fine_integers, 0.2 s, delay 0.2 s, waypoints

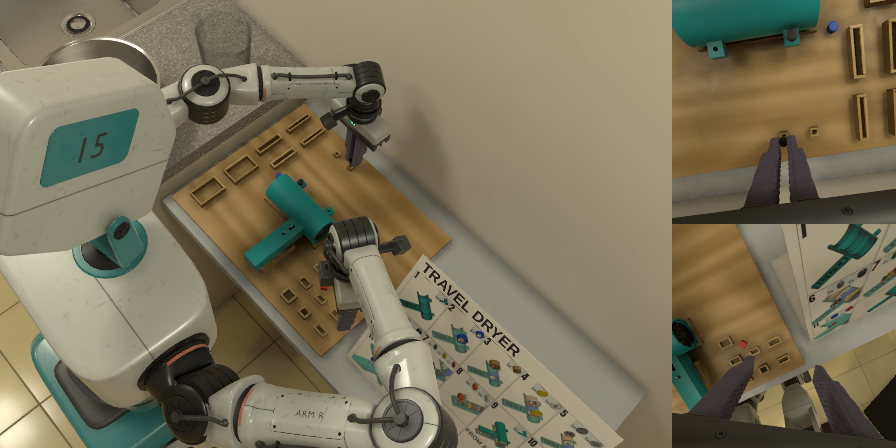R 350 -201 157, 1 0 -100, -53 -85 0, 79. L 625 64 51, 0 0 -100, -5 100 0, 10. Base. Camera 7 -468 1279, 35 31 -89, 76 -64 7
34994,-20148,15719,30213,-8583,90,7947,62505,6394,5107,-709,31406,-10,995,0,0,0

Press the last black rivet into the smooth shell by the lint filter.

34962,-20148,15697,30197,-8599,95,7947,58654,4290,10642,-595,31400,16,0,-11,2,-1
